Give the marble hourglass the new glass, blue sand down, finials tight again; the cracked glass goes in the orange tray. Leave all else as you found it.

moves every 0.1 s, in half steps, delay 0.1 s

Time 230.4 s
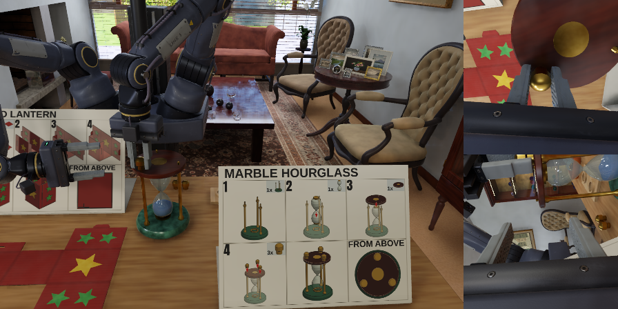C527 R419601442596501529499600500070e339537470 L447599432500600500598500482024e488500491

L500502506500516500500
hold
hold
L500502506500500500514
L500502506500500500512
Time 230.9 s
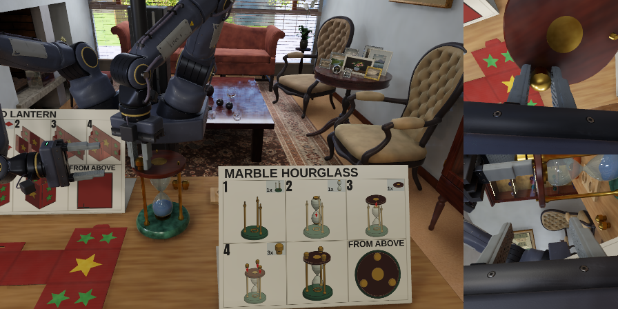C527 R419601442596501529499600500070e339537470 L447599432500600500596500471024e489500490

hold
hold
L500500502500492500500
L500500502500478500500
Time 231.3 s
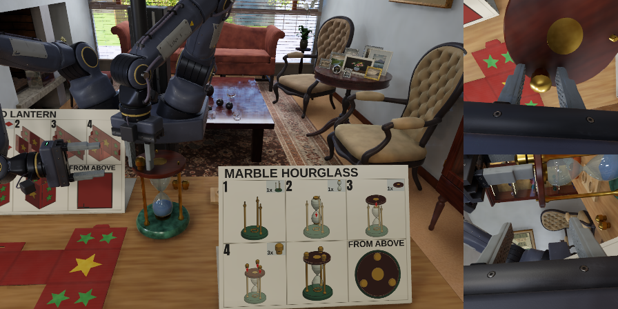C527 R419601442596501529499600500070e339537470 L447599432500600500596500471038e489500491

L500502502500450500500
L500502504500418500500
L500500504500400500500
L500500504500394500500
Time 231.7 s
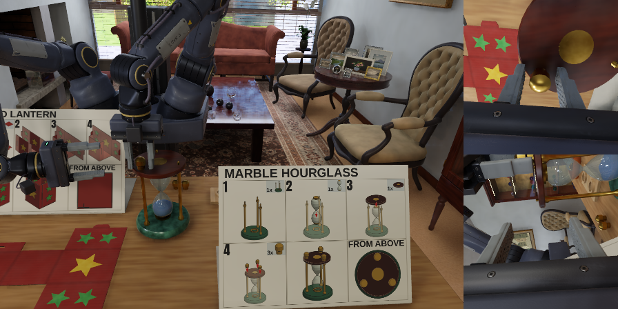C527 R419601442596501529499600500070e339537470 L447600432500600500599500517036e486499491

L500500504500394500500
L500500504500392498500
L500500502500394498500
L500502502500392500500
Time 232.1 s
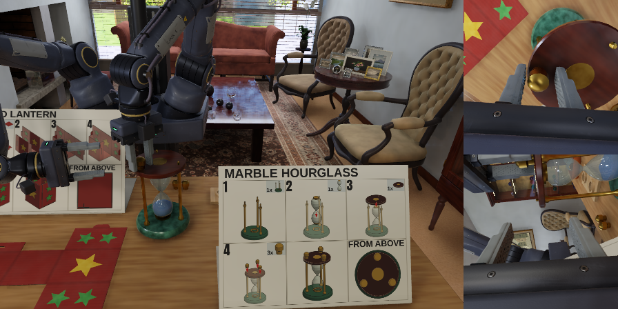C527 R419601442596501529499600500070e339537470 L447599432500600501557499582036e481496493

L500502504500390500500
L502502504500392500500e457508482
L502500502500392498500
L500500502500392498500
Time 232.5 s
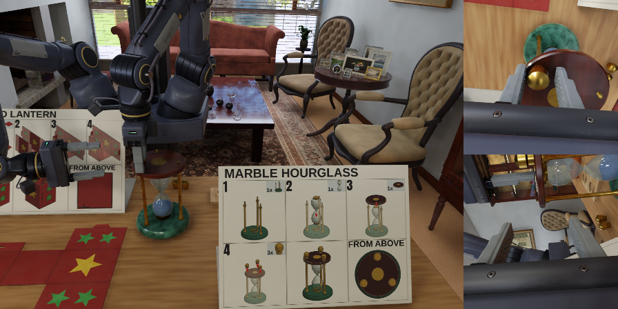C527 R419601442596501529499600500070e339537470 L448600432500600501479499598036e474494494

L500500502500394500500
L502500504498392500500
L502500504500392500500
L500500504500392500500
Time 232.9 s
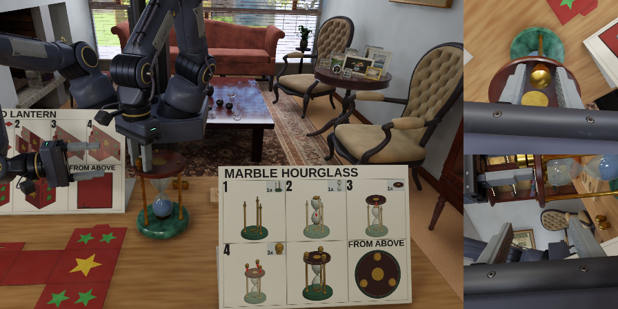C527 R419601442596501529499600500070e339537470 L448599432500600500415500553036e467492496

L500500504500392500500
L502500504500392500500
L502502504500392500500e449524482
L502502504500392500500
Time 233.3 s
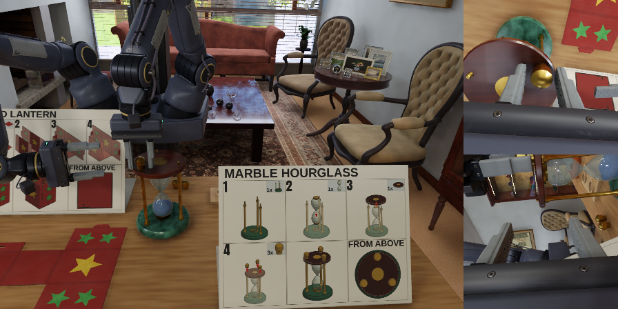C527 R419601442596501529499600500070e339537470 L448599432499600500401499485036e459492498

L500500504500392500500
L500500504500394500500
L502502502500394498500
L502502502500392498500
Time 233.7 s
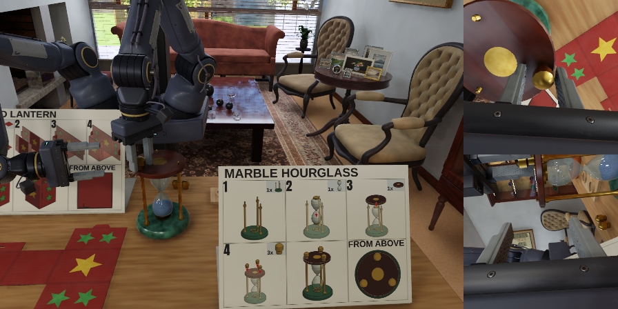C527 R419601442596501529499600500070e339537470 L448599432499600500451500413036e449493500

L502500504500392500500
L502500504500392500500
L502500504500392500500
L500500504498390500500
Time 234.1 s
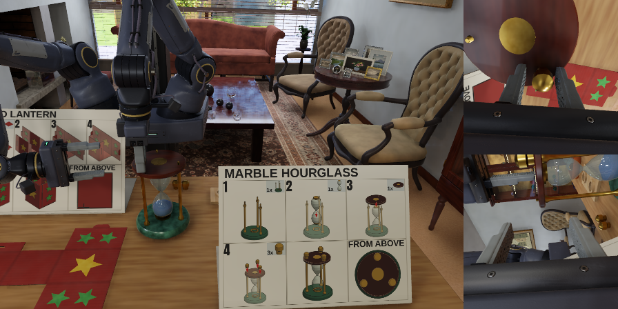C527 R419601442596501529499600500070e339537470 L448599432500600500529500404036e440496501

L502500504498392500500e449544478
L502500502500394500500
L500502502500392500500
L500502504500394500500
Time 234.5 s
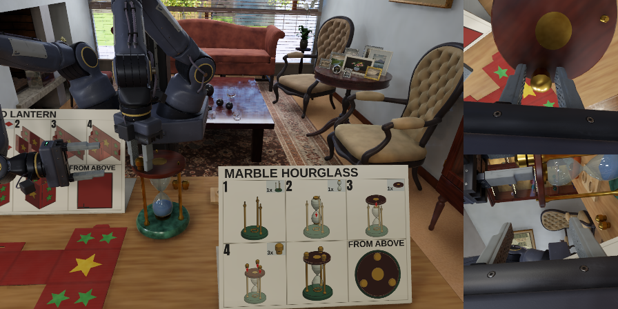C527 R419601442596501529499600500070e339537470 L447599432500600500585500447036e430501502

L502502504500418500500
L502500504500458500500
hold
hold
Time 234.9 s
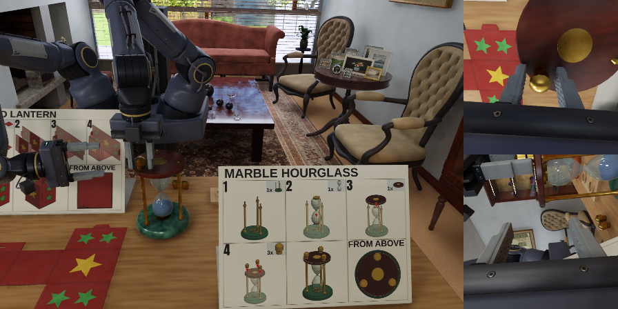C527 R419601442596501529499600500070e339537470 L447599432500600500600500502036e424505502

L502500502500502500464
hold
hold
hold
hold
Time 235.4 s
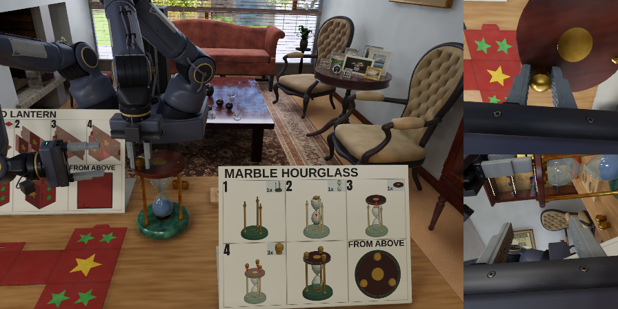C527 R419601442596501529499600500070e339537470 L447599432500600500600500502024e424505502

hold
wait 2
L502502504500514498500
L502502504500532498500
L502504504500548500500
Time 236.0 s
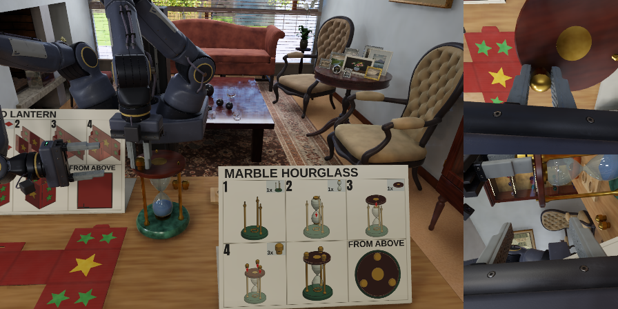C527 R419601442596501529499600500070e339537470 L447599432500600500600500494024e424504502

L502504504500562500500
L500504504500570500500
L500502504500572500500
L500502504500572500500
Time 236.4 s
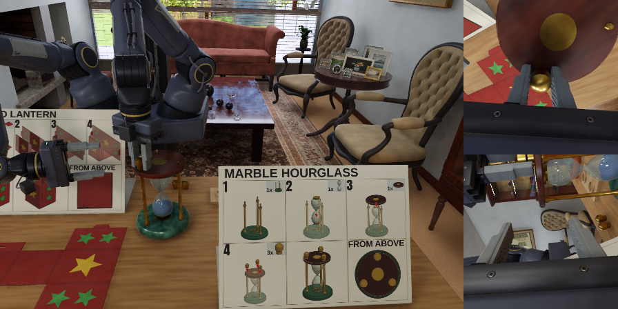C527 R419601442596501529499600500070e339537470 L447599432501600500587500450024e429501502

L498502504500570500500e521508471
L498502506500570500500
L498502506500572500500
L498502506500570502500
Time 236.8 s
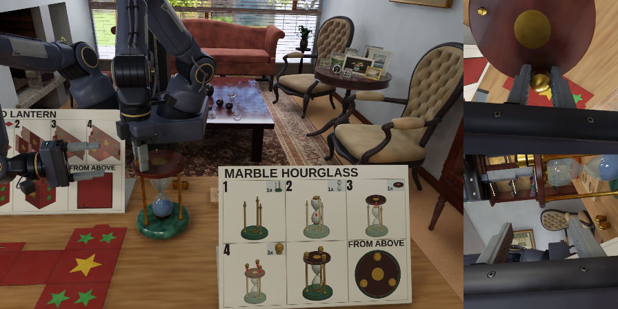C527 R419601442596501529499600500070e339537470 L448599432501600500550499413024e435498501

L498502506500570502500
L498502508500570500500
L500502508500570500500
L502502508500570500500
